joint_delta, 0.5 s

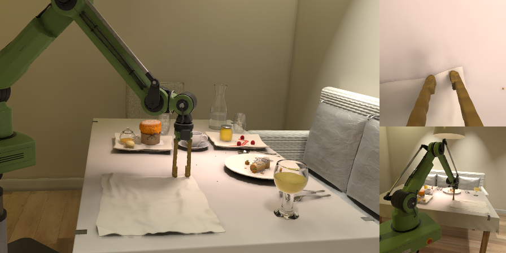R joints 68 46 135 1 90 67, 341 -722 18, 0 0 -100, 71 -70 0, 29. Torso joints 180. Camera -790 -1472 499, 82 53 -22, 55 -83 6

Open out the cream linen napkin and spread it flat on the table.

R498505496501498502499
